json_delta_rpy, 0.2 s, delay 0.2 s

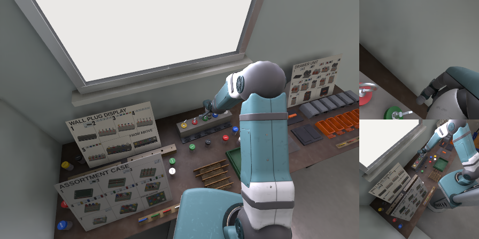R 614 151 146, 5 -12 -99, 91 41 0, 32, tips 15 14 124, 15 79 125, 6 44 74. Base. Camera 11 189 910, 56 12 -82, 21 -98 0

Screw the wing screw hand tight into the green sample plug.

{"arm": {"position": {"x": 1.6, "y": 2.1, "z": -12.6}, "rotation": {"roll": 0.6, "pitch": 0.2, "yaw": -0.6}, "grip": 0.14, "thumb": {"thumb_x": 0.0, "thumb_y": -1.5, "thumb_z": -0.9}, "index": {"index_x": 0.0, "index_y": 0.2, "index_z": -0.9}}}
